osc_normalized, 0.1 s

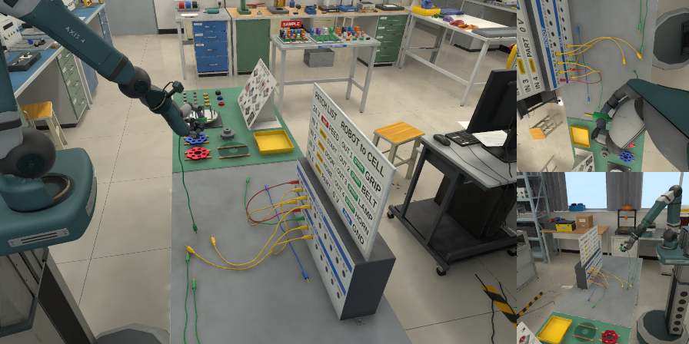R 471 171 440, 82 52 -23, -10 -27 -96, 2, tips 17 35 106, 18 58 109, 7 45 62. Base. Camera 333 -722 889, 27 77 -58, 95 -32 1

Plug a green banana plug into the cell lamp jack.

[0.062, -0.120, -0.027, 0.000, 0.003, -0.077, 1.00, 0.000, 0.000, 0.000, 0.000, 0.000, 0.000, 0.000, 0.000, 0.000, 0.000, 0.000, 0.000]
